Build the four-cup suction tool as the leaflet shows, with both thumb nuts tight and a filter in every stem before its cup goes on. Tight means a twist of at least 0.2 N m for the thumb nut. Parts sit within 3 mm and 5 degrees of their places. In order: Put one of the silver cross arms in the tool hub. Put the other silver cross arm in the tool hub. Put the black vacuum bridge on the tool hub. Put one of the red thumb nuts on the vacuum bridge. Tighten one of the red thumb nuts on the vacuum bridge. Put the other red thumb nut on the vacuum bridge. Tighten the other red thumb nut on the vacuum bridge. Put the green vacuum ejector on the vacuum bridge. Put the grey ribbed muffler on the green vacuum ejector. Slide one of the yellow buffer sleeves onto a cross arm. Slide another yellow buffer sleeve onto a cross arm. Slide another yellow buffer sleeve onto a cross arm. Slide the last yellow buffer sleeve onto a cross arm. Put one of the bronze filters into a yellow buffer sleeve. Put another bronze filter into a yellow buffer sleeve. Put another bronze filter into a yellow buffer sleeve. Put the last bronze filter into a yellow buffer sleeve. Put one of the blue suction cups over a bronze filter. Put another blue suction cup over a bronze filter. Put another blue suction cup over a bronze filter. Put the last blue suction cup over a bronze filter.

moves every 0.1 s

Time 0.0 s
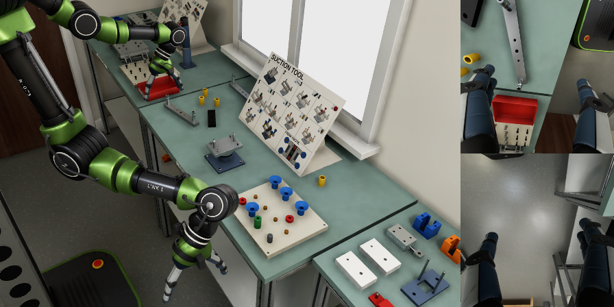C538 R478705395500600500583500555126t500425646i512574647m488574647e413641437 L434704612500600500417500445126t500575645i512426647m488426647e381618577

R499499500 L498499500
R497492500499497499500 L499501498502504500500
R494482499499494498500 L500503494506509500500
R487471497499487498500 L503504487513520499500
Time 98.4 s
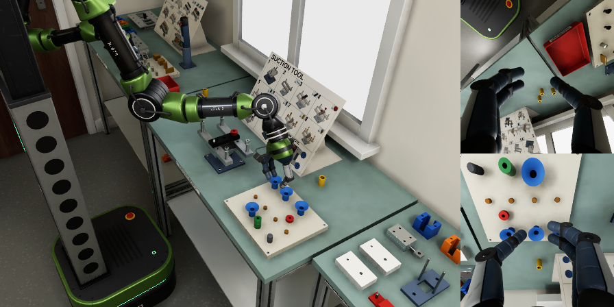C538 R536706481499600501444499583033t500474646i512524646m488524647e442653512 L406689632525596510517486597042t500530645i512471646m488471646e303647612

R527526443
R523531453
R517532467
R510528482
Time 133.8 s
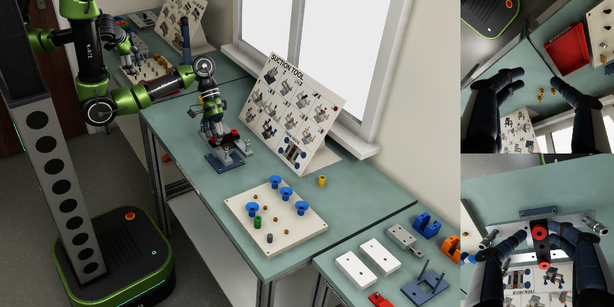C538 R486704535500600500456500590033t500474645i512525647m488525647e401658515 L406689632525596510517486597042t500530645i512471646m488471646e303647612

R507463481500508500500
R514463468500515500500
R521476453500522500500
R525490443500527500500
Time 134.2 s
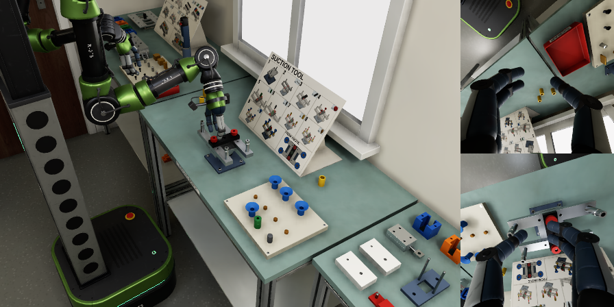C538 R490693527501600501468500595031t500475645i512524647m488524647e404658517 L406689632525596510517486597042t500530645i512471646m488471646e303647612

R528502437500531500500
R529507435500534499500
R529509434499536497500
R529511433499538494500
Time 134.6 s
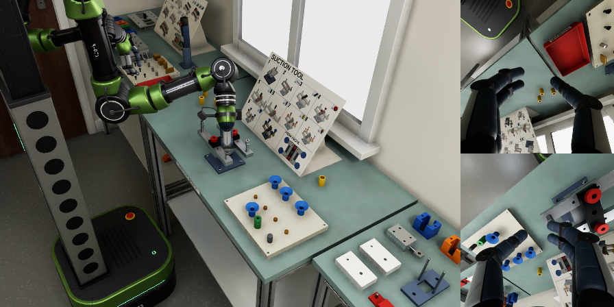C538 R498694507502600501502499600031t500475645i512524647m488524647e414659519 L406689632525596510517486597042t500530645i512471646m488471646e303647612

R529512432498538491500
R529513432498538490500
R530512432498538490500
R531513432499537491500
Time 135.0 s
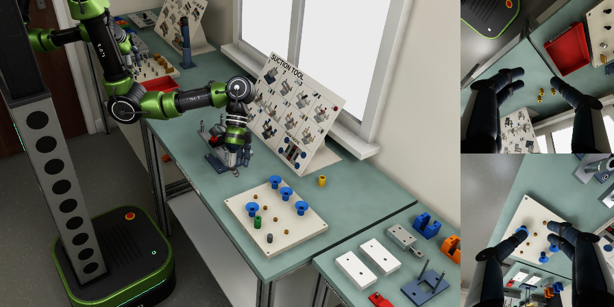C538 R508698486511599497543498590031t500475645i512524647m488524647e425657516 L406689632525596510517486597042t500530645i512471646m488471646e303647612

R530515432500536494500
R527520435501533497500
R522526446503528502500
R516532460505522507500
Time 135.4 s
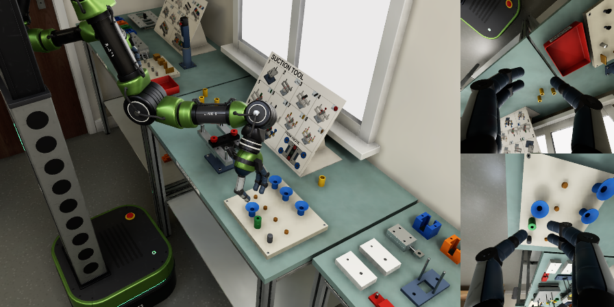C538 R516704465513599494573495569031t500475645i512524647m488524647e440653508 L406689632525596510517486597042t500530645i512471646m488471646e303647612

R510534475506516510500
R506531487506512511500
R502521495504507508500
hold
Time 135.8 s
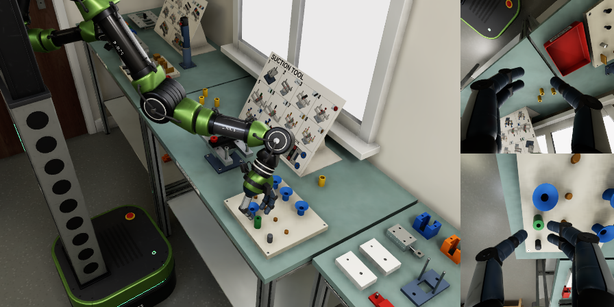C538 R519715458501600500583499556031t500475645i512524647m488524647e454646501 L406689632524596510517486597042t500530645i512471646m488471646e303647612

hold
hold
hold
hold
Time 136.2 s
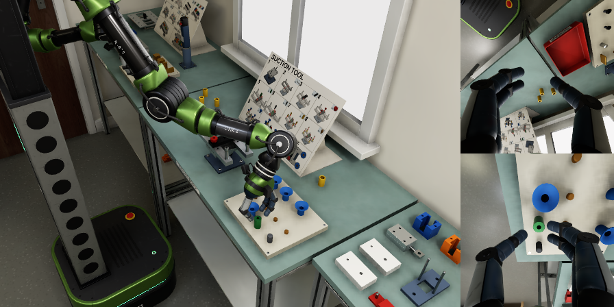C538 R519716458500600500583500555031t500475645i512524647m488524647e455645500 L406689632524596510517486597042t500530645i512471646m488471646e303647612

R499499500
hold
R499498501
hold
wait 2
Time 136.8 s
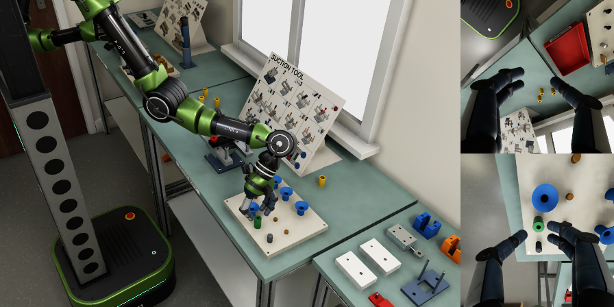C538 R519715459500600500583500555031t500475645i512524647m488524647e455645500 L406689632524596510517486597042t500530645i512471646m488471646e303647612

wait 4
R498506500
R498513501500501500500
R497518501
R497517501500501501500
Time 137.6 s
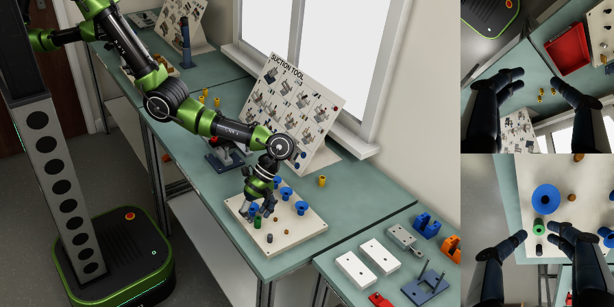C538 R519719459500600500584500555031t500475645i512524647m488524647e455645500 L406689632524596510517486597042t500530645i512471646m488471646e303647612

R497512501
hold
hold
hold
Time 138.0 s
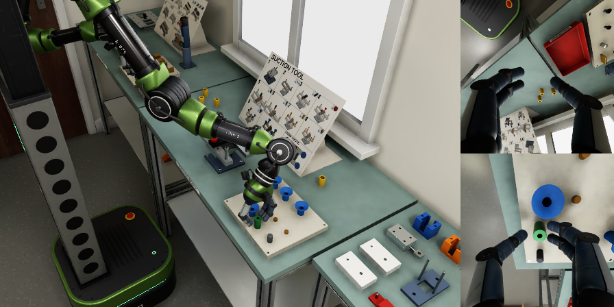C538 R519722459499600500584501555031t500475645i512524647m488524647e456644500 L406689632524596510517486597042t500530645i512471646m488471646e303647612

R499499500
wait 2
Rt500508500i500491500m500491500
Rt500512500i500487500m500487500
Rt500509500i500491500m500492500
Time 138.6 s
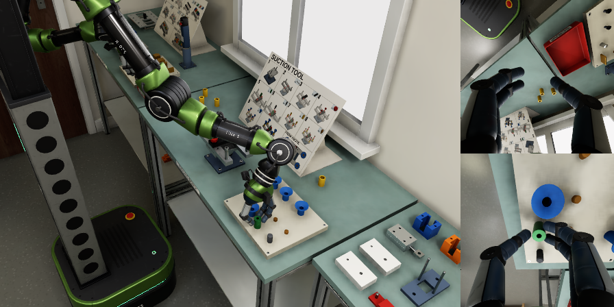C538 R519722459499600500584501555016t500483646i512516647m488516647e457644500 L406689632524596510517486597042t500530645i512471646m488471646e303647612

Rt500508497i500493497m500493497
Rt500518491i500486493m500485493
Rt500526486i500480490m500478490
Rt500525486m500478490
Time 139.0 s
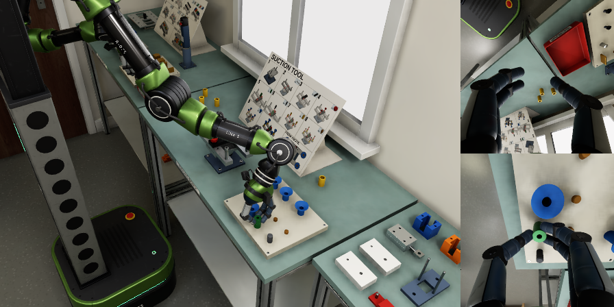C538 R519722459499600500584500555010t500487644i512513645m488514646e457644500 L406689632524596510517486597042t500530645i512471646m488471646e303647612

Rt500525486i500480491m500477489
R498498500i500479490
Rm500476488
hold
hold
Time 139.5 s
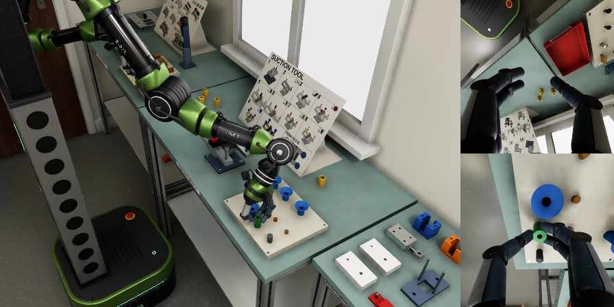C538 R519722459499600500584500555009t500487643i512513645m488514646e456644500 L406689632524596510517486597042t500530645i512471646m488471646e303647612

R498488500
R498478500500500499500
R498467502498499496500
R498462504496497492500
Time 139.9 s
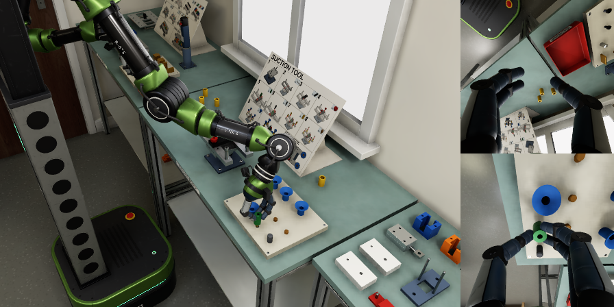C538 R519717459501600500584500555009t500488643i512513645m488514646e454645501 L406689632524596510517486597042t500530645i512471646m488471646e303647612

R496462508493494487500
R494462513491491484500
R490460524492486486500
R487458537493480490500
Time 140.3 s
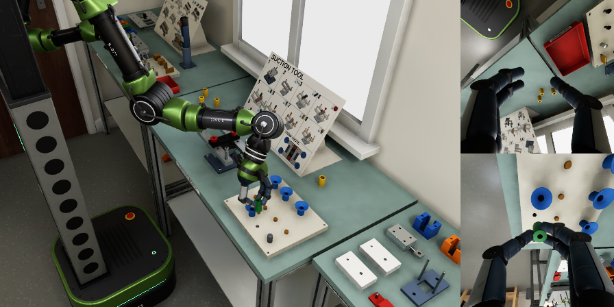C538 R518705462515599492578493562009t500488643i512513645m488514646e442652507 L406689632524596510517486597042t500530645i512471646m488471646e303647612

R485462550495475495500
R482471558497471499500
R479479562498469502500
R477485563499467505500
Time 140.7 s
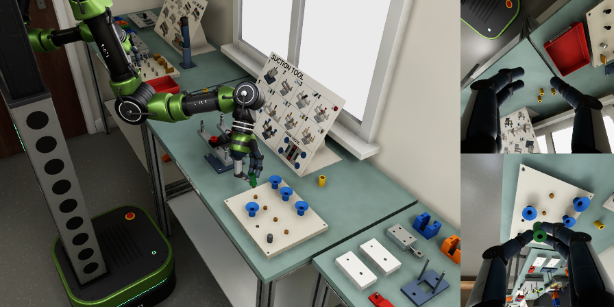C538 R514695479521597493557494582009t500488643i512513645m488514646e429657515 L406689632524596510517486597042t500530645i512471646m488471646e304647612

R478487562500467506500
R479487561500467507500
R480486560501467507500
R480486560501467507500
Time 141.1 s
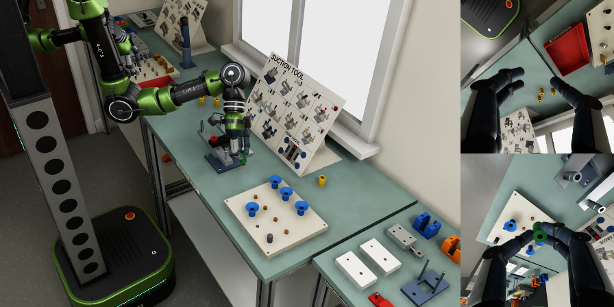C538 R507691499516599499524497597009t500488643i512513645m488514646e420658519 L406689632524596510517486597042t500530645i512471646m488471646e304647612

R481486561501467507500
R480486564501467506500
R480486566502468506500t500523488m500475488
R479489568502469505500
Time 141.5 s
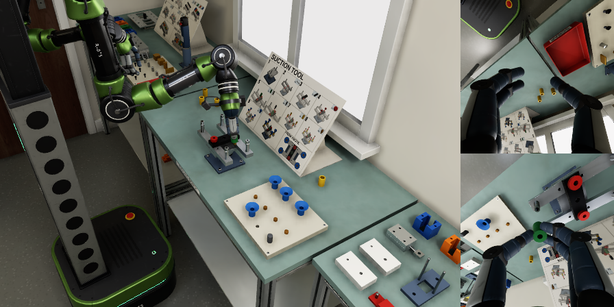C538 R502686519508600504488497599009t500488643i512513645m488514646e415659520 L406689632524596510517486597042t500530645i512471646m488471646e303647612

R480501565502471505500
R482515558501474505500
R487526541501479506500
R492529524501485506500
